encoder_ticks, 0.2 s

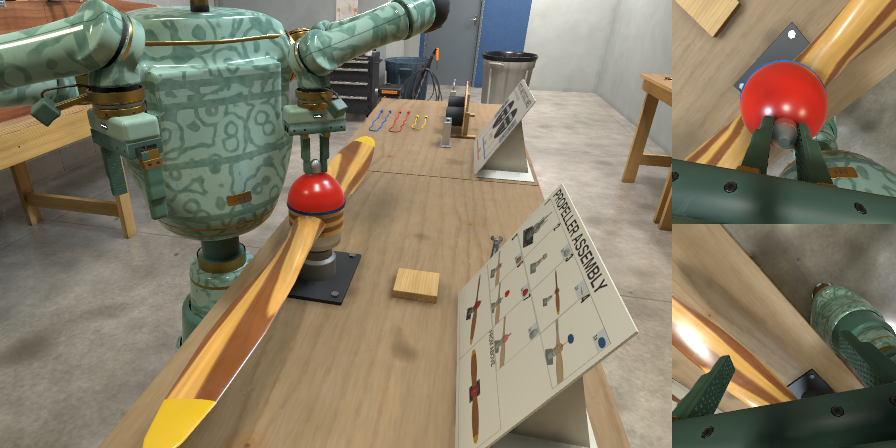R joints 99 59 -80 119 -125 127 96, 391 -260 1168, 0 0 -100, -98 -18 0, 110. L joints 118 31 -107 132 -102 87 53, 305 99 1115, 0 0 -100, -30 -95 0, 23. Torso joints 411. Base. Camera 1057 -399 1433, -72 53 -44, 59 81 0
3179,2717,1137,3401,623,3488,3141,110,3392,2400,829,3549,883,3043,2651,23,411,0,0,2048

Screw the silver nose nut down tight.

3180,2716,1137,3400,623,3488,3140,110,3415,2394,808,3548,903,3019,2296,13,411,0,0,2048
